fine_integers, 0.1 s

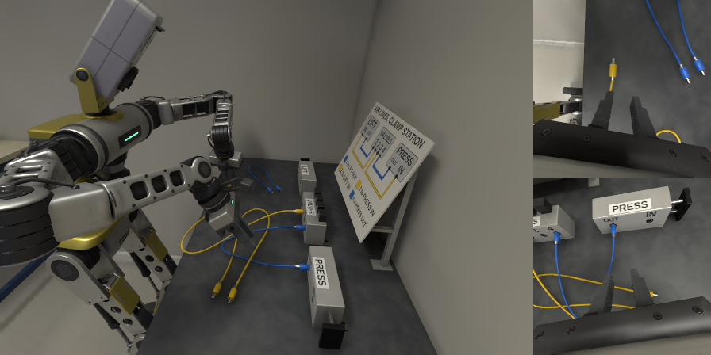R 479 -197 146, 55 9 -83, 16 -99 0, 28. L 347 221 90, 5 38 -92, 99 -14 0, 28. Base. Camera 547 -722 581, -6 89 -45, 99 9 5
47884,-19680,14596,-29492,-2342,-9010,2754,34663,22052,9049,-21552,-18680,-4305,2754,0,0,0

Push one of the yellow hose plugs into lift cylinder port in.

47895,-19671,14573,-29497,-2344,-9010,2754,32918,23257,8271,-20280,-19775,-4149,2754,4,-9,-1
